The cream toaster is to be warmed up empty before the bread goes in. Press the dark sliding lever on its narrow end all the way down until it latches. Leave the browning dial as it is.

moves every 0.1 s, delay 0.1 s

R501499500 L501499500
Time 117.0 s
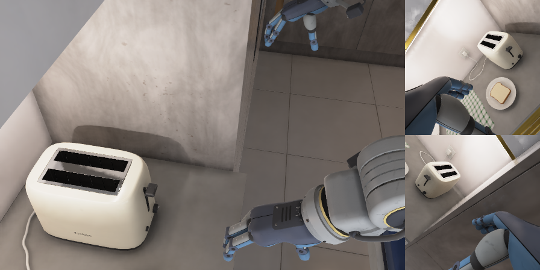C546 R553619431500600500402500520080t513490603i518589604m503589605r489590602e632564368 L526627314500600500598500480081t513510603i518411604m503411605r489410602e630565298

Lt506497501i500497499m500499500
Lt531478501i501492497m500492499r500497499
Lt549452489i503479488m500481496r499489496
Lt542431472i504474481m500470487r497477487
Lt509425461i504477481m500471483r496474483
Lt489447469i502488488m500485489
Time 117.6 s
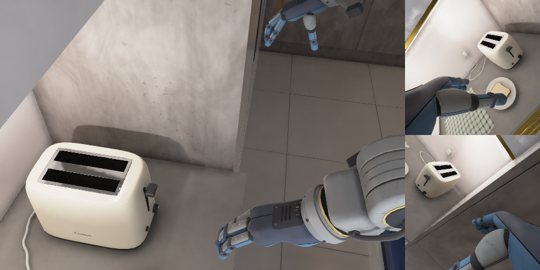C546 R553619431500600500402500520080t513490603i518589604m503589605r489590602e632564368 L526627314500600500598500480064t562468595i520392594m503391601r488398597e630565298

Lt482472484i501496496m500492492
Lt491492496i499500500m500498497r500498497
Lt495504504i494520515m500515510r500509507
Lt493517510i492549523m500561515r502546517
Lt484529509i494567517m501584488r505577498
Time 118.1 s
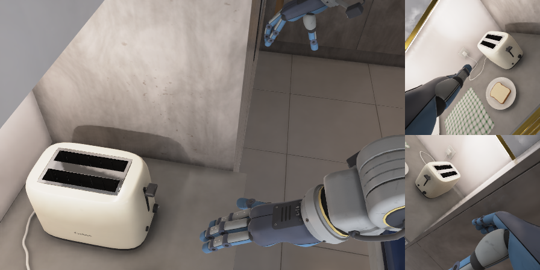C546 R553619431500600500402500520080t513490603i518589604m503589605r489590602e632564368 L526627314500600500598500480022t550416565i520387589m503377590r486382586e630565298

Lt475537501i498553506m502567463r506572465
Lt476529495i500529498m502531464r504540457
Lt483520494m501506483
Lt492510497i500503499m500502494r500501491
Lt497504498i500502500m500500496r500500496
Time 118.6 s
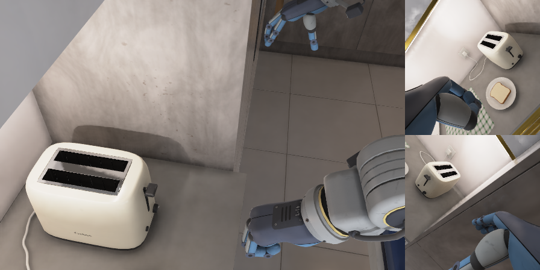C546 R553619431500600500402500520080t513490603i518589604m503589605r489590602e632564368 L526627314500600500598500480000t521458570i514454606m505463566r492466559e630565298

L500500501t498502499i500504499
L498501503500500501500
L495502508501500503500t499501499
L492504513501500504500
L488507518501500505500i500501500
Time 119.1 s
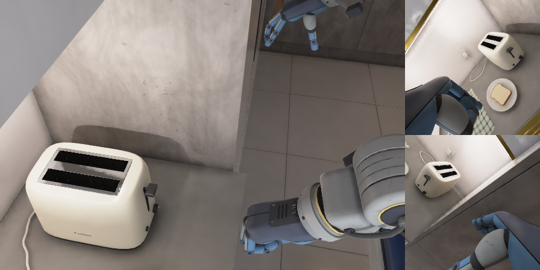C546 R553619431500600500402500520080t513490603i518589604m503589605r489590602e632564368 L524627316498600500598502480000t517462568i514459605m505463563r492466555e629565298

L485510521501500506500
L482512524501500507500
L480514527501500508500
L481513525502500507500
L485510521502500506500
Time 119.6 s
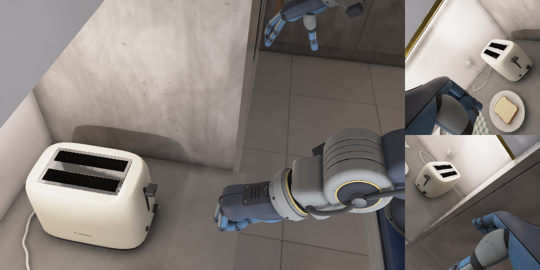C546 R553619431500600500402500520080t513490603i518589604m503589605r489590602e632564368 L515633328487599502597513481000t517463567i514460605m505463563r492467555e620564302

L487508518501500506500
R502499499 L488508517501500506500
L490507514501500505500
L494506511501500504500
L495506509501500503500
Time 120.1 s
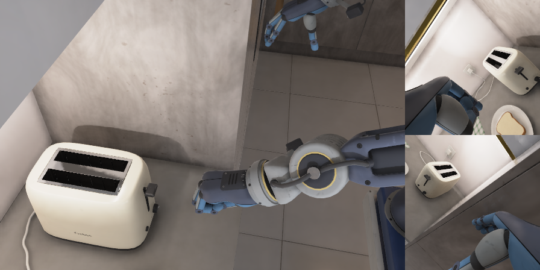C546 R553619431500600500402500520080t513490603i518589604m503589605r489590602e632564368 L506639338477597504595523481000t517463567i514460605m505463563r492467555e611564304

L495506508501500503500
L495505509501500504500
L496505509501500504500
L494506510501499504500
L490509515501500506500
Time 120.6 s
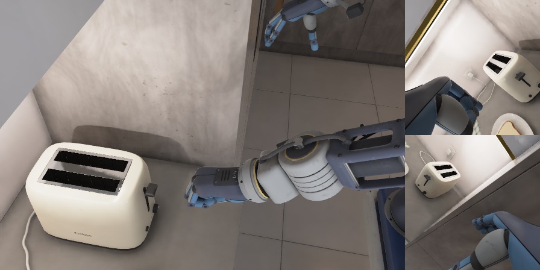C546 R553619431500600500402500520080t513490603i518589604m503589605r489590602e632564368 L503643343471596506594529481000t517463567i514460605m505463563r492467555e605565305

L486512519501500507500e469506498
L484515522502500508500
L481518524503500510500
L480522527503500511500
L481523526502500511500
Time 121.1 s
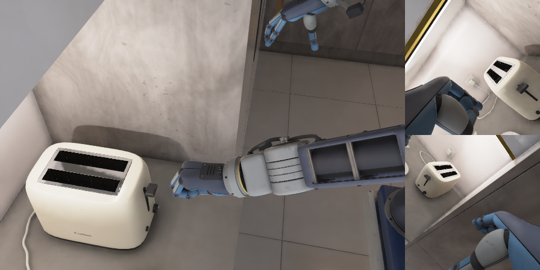C546 R553619431500600500402500520080t513490603i518589604m503589605r489590602e632564368 L494651354459591508589542482000t517463567i514460605m505463563r492467555e587569304

L483522525502500511500
L484520521502500511500
L485520518502500510500
L488519516502500509500
L490517515502500509500
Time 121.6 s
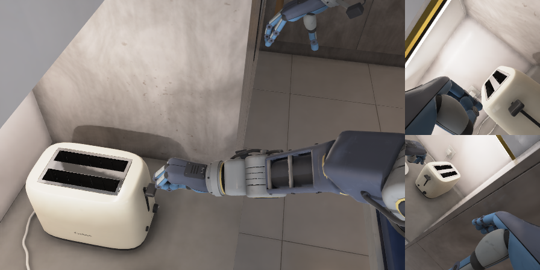C546 R553619431500600500402500520080t513490603i518589604m503589605r489590602e632564368 L483662367442580511579559484000t517463567i514460605m505463563r492467555e563582309

L492515513501500508500
L493514511501500506500
L493512508501500505500
L494509506501500504500
L497505503501500503500
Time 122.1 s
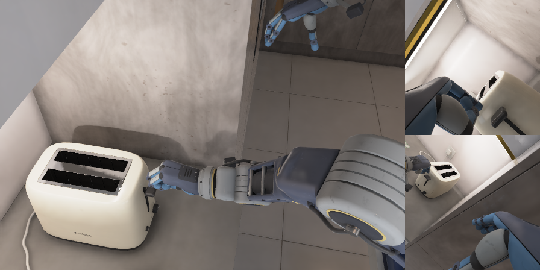C546 R553619431500600500402500520080t513490603i518589604m503589605r489590602e632564368 L478671374432572513570570486000t517463567i514460605m505463563r492467555e551594314

L500502502
hold
L501499500
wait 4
L502498499
hold
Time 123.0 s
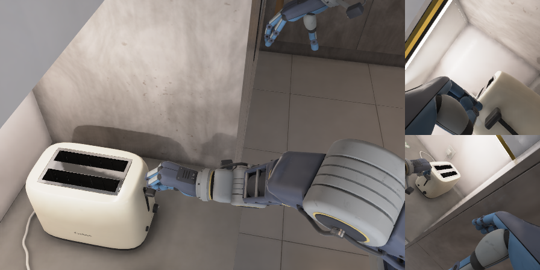C546 R553619431500600500402500520080t513490603i518589604m503589605r489590602e632564368 L477673375430570514569571487000t517463567i514460605m505463563r492467555e549597315

L501498499500500501500
hold
hold
L501502501
L501506501
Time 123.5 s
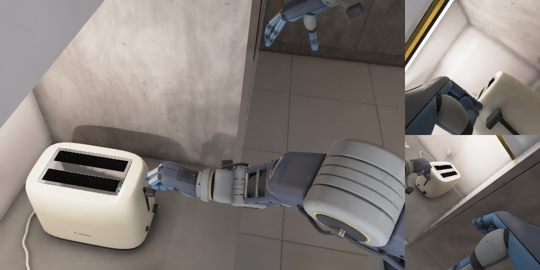C546 R553619431500600500402500520080t513490603i518589604m503589605r489590602e632564368 L477672375429569514568572487000t517463567i514460605m505463563r492467555e549596315

L500508501
L500508500
L500508500
L500508499
L500509499
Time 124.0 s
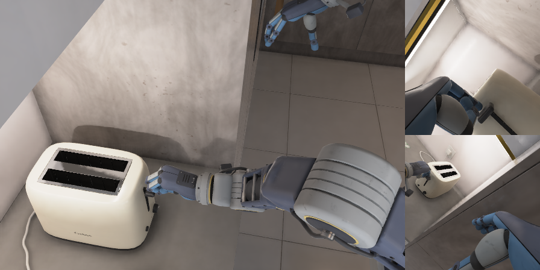C546 R553619431500600500402500520080t513490603i518589604m503589605r489590602e632564368 L477676376429569514568572487000t517463567i514460605m505463563r492467555e546600316

L501510500
L501512500
L501513500
L501513500
L501513499
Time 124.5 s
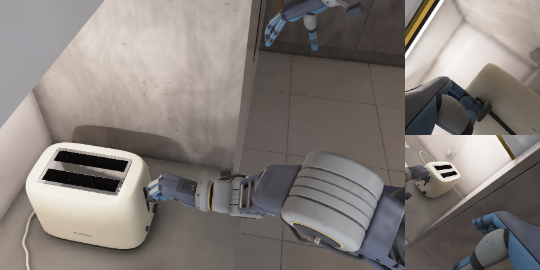C546 R553619431500600500402500520080t513490603i518589604m503589605r489590602e632564368 L476683376429569514568572487000t517463567i514459605m505463563r492467555e543604318

L501512499
L501512500
L501512499
L501511499
L501511500
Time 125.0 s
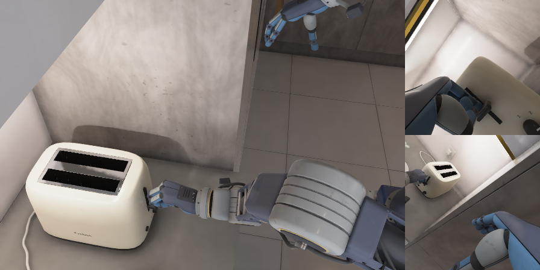C546 R553619431500600500402500520080t513490603i518589604m503589605r489590602e632564368 L477690376429569514568572487000t517463567i514459605m505463563r492467555e540610319

L501510500i500502499
L500509500
L500506500i500501500
Li500499501
L501500499
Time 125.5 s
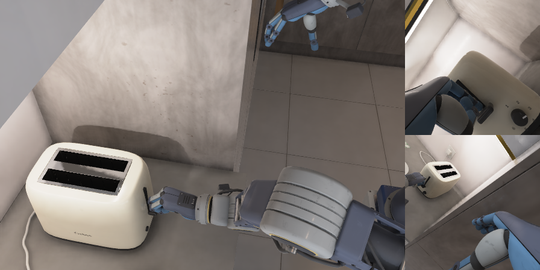C546 R553619431500600500402500520080t513490603i518589604m503589605r489590602e632564368 L476695376429569514568572487000t517463567i515461604m505463563r492467555e538614320

hold
hold
L501501499
L501503499
L500504499
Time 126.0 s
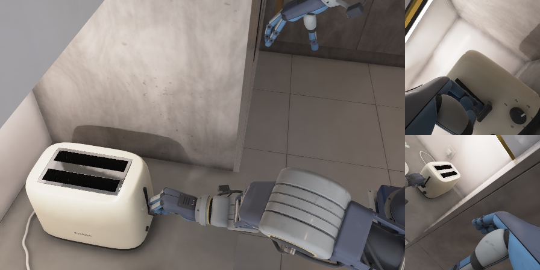C546 R553619431500600500402500520080t513490603i518589604m503589605r489590602e632564368 L476696376429569514568572487000t517463567i515460604m505463563r492467555e538615320

L500504499
hold
hold
L501501499
L502498499i499500500
L503493499
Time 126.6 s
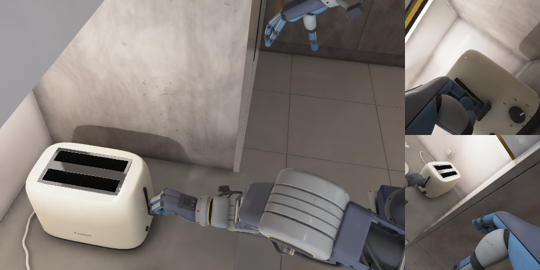C546 R553619431500600500402500520080t513490603i518589604m503589605r489590602e632564368 L477696376429569514568572487000t517463567i515459605m505463563r492467555e538615320

L504487499
L506482499
L508479498
L510477497i500501500
L513476495
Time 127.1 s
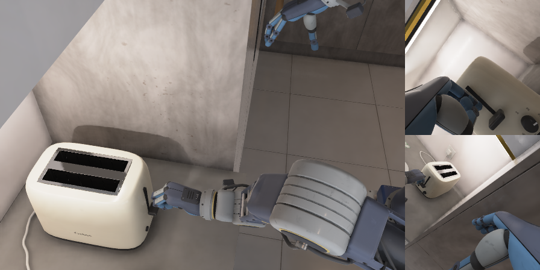C546 R553619431500600500402500520080t513490603i518589604m503589605r489590602e632564368 L479688375429569514568572487000t517463567i514459605m505463563r492467555e541609318

L516475494
L519476493e518475496
L522477493
L524478493
L525480491
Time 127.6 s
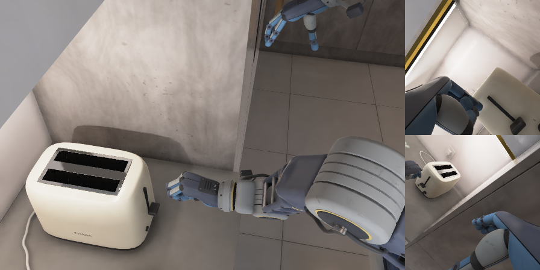C546 R553619431500600500402500520080t513490603i518589604m503589605r489590602e632564368 L489676372429569514568572487000t517463567i515460604m505463563r492467555e550596316

L527481490
L526482490
L524483490
L522486492
L520490493
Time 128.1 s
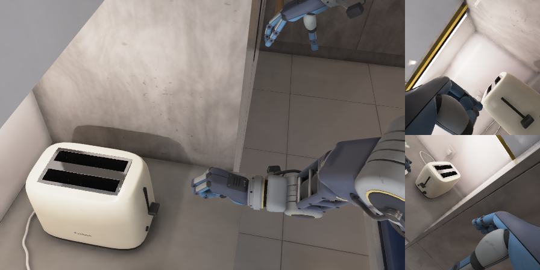C546 R553619431500600500402500520080t513490603i518589604m503589605r489590602e632564368 L502666367429569514568572487000t517463567i515460604m505463563r492467555e561585313

L515493495
L510495497
L505498499
hold
hold
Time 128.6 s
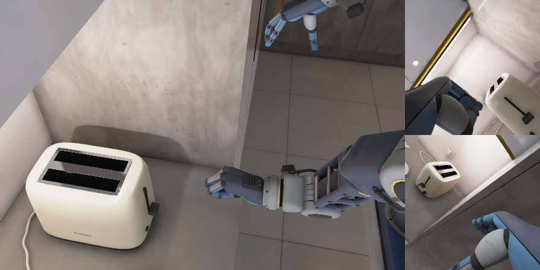C546 R553619431500600500402500520080t513490603i518589604m503589605r489590602e632564368 L508664365429569514568572487000t517463567i515460604m505463563r492467555e566581312

hold
Lt500500502i500497501
Lt500501513i499485503m500500509r500501504
Lt498515531i500473504m499493526r499498522
Lt496538534i501458499m498469539r498476543
Lt496543523i503468498m499450532r497452541
L502499499t498532507i504479496m499455516r499452524
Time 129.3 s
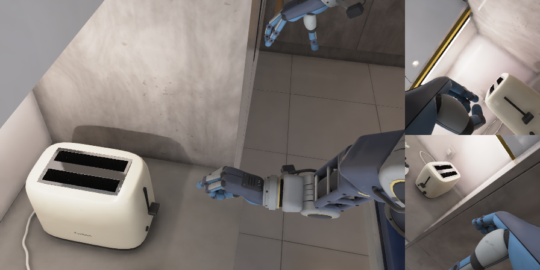C546 R553619431500600500402500520080t513490603i518589604m503589605r489590602e632564368 L508664365429569514568572487019t515476597i514433608m504456590r491465580e566581312

Lt499517498i503489497r500468505
Lr500483498
Lm500497499
Lr500495499
Lt500501500
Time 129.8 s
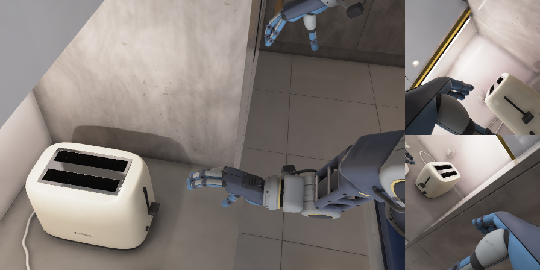C546 R553619431500600500402500520080t513490603i518589604m503589605r489590602e632564368 L508664365429569514568572487081t513510603i518413605m503411605r489412602e566581312

hold
hold
hold
hold
hold
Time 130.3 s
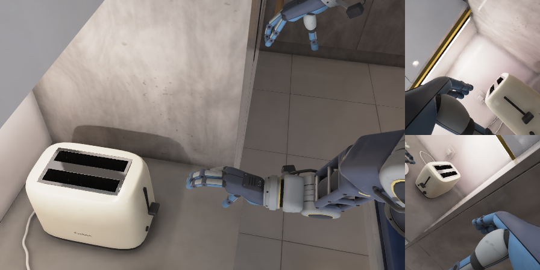C546 R553619431500600500402500520080t513490603i518589604m503589605r489590602e632564368 L508664365429569514568572487081t513511603i518412605m503410605r490410602e566581312

hold
hold
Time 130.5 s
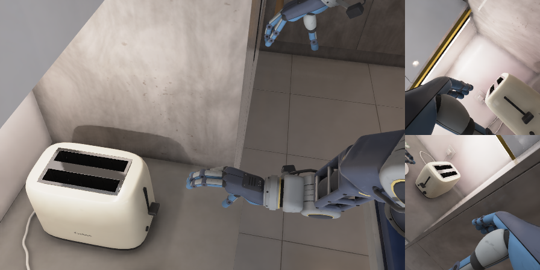C546 R553619431500600500402500520080t513490603i518589604m503589605r489590602e632564368 L508664365429569514568572487081t513511603i518412605m503410605r490410602e566581312

hold
hold
hold
hold
hold
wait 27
done
